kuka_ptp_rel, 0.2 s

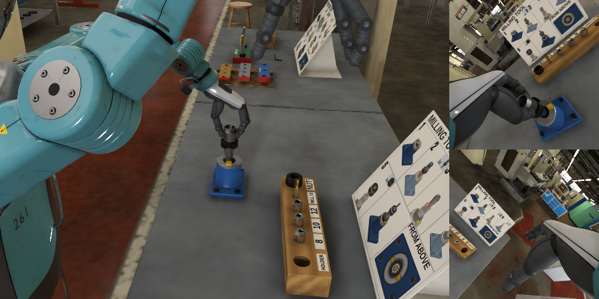R joints 126 2 -43 44 48 -113 29, 564 -104 529, 0 0 -100, 100 0 0, 96, tips 15 -12 123, 21 106 124, 4 106 125. L joints 109 83 -101 112 71 -57 35, 496 413 161, 2 0 -100, -100 0 -2, 23, tips 15 -29 124, 22 -67 125, 4 -66 125. Torso joints 307. Base. Camera 450 -661 691, 3 88 -48, 100 -2 3

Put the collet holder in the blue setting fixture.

L: PTP_REL {A1 -0.91, A2 -0.03, A3 -0.42, A4 -0.10, A5 -0.81, A6 1.14, A7 0.41}
L: GRIP(7.9)
